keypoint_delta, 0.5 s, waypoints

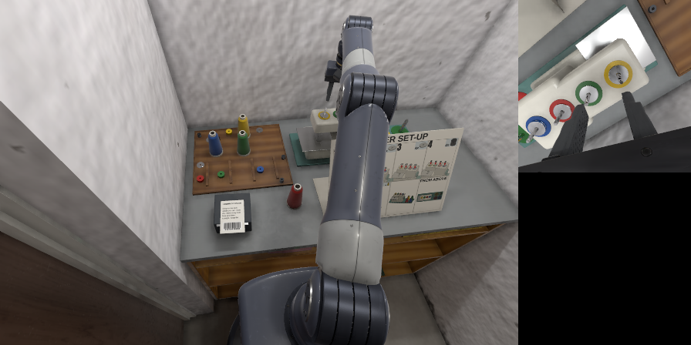R 266 558 723, 0 100 1, -98 0 20, 43. Base. Head -7 54. Camera 818, 0 81 59, 100 0 0

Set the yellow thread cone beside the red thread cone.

R308528518509498550478495520 B500500500 E500500
